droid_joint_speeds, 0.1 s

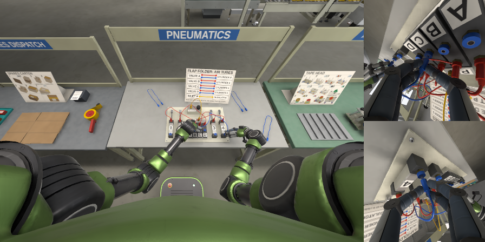R joints 38 -3 92 34 -59 -163, 490 -347 93, 32 64 -70, -70 66 28, 3, tips 0 -9 145, 12 14 148, -12 10 145. L joints -36 8 82 -20 -55 -80, 523 -139 96, 19 -64 -74, 75 58 -32, 2, tips 0 10 144, 12 -11 147, -12 -8 146. Torso joints 798. Base. Head 0 60. Camera 100 -2 937, 50 0 -87, 0 -100 0

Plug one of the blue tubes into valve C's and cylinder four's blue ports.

[-0.01, 0.03, -0.12, 0.02, 0.07, -0.05, 1.00, 0.000, 0.000, 0.000, 0.000, 0.000, 0.000, 0.000, 0.000, 0.000, 0.01, 0.03, -0.12, -0.02, 0.09, 0.03, 1.00, 0.000, 0.000, 0.000, 0.000, 0.000, 0.000, 0.000, 0.000, 0.000, -0.001, 0.000, 0.000, 0.00, 0.00, 0.00]
